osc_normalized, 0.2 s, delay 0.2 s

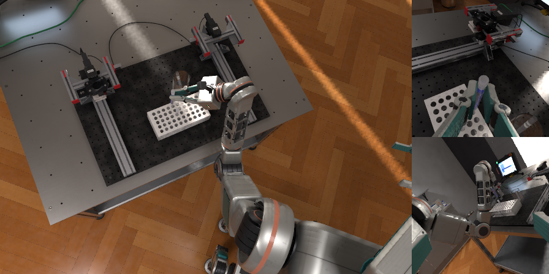R 428 -106 350, -7 100 -7, 92 4 -39, 144. L 423 661 221, -11 78 -61, 99 14 0, 12. Camera -19 539 1300, 30 -3 -95, 33 -93 13

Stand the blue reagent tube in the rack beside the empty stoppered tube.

[0.000, 0.001, 0.000, 0.000, 0.000, 0.000, -1.00, -0.020, -0.103, 0.002, -0.001, -0.002, 0.073, 0.88]
